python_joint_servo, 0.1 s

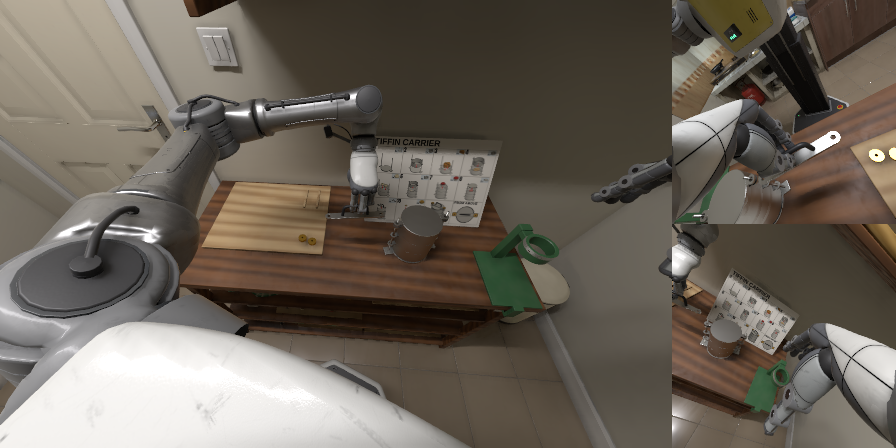R joints 58 82 -20 126 -93 89 -137, 464 -251 422, 0 0 -100, 97 25 0, 104, tips 9 -10 133, 25 112 135, 7 113 135, -11 113 131. L joints 68 52 -59 103 121 -94 -85, 533 165 210, 0 1 -100, 87 49 0, 5, tips 17 -39 134, 26 -59 136, 6 -61 135, -11 -44 67. Torso joints 727. Base. Head 25 51. Camera 124 32 660, 57 27 -78, 43 -90 0
right.servo_j([1.019, 1.428, -0.347, 2.204, -1.616, 1.560, -2.383])
right.gripper.move(0.104)
right.move_thumb(0.009, -0.010, 0.133)
right.move_index(0.025, 0.112, 0.135)
right.move_middle(0.007, 0.113, 0.135)
right.move_ring(-0.011, 0.113, 0.131)
left.servo_j([1.187, 0.913, -1.022, 1.793, 2.111, -1.649, -1.487])
left.gripper.move(0.005)
left.move_thumb(0.017, -0.039, 0.134)
left.move_index(0.026, -0.059, 0.136)
left.move_middle(0.006, -0.061, 0.135)
left.move_ring(-0.011, -0.044, 0.067)
torso.move(0.727)
base.move(0.000, 0.000, 0.000)
head.move(0.440, 0.890)

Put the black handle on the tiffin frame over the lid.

right.servo_j([1.017, 1.429, -0.346, 2.204, -1.615, 1.558, -2.384])
left.servo_j([1.253, 0.801, -1.013, 1.693, 2.110, -1.652, -1.426])
left.gripper.move(0.000)
left.move_thumb(0.017, -0.043, 0.133)
left.move_index(0.025, -0.056, 0.135)
left.move_middle(0.007, -0.059, 0.135)
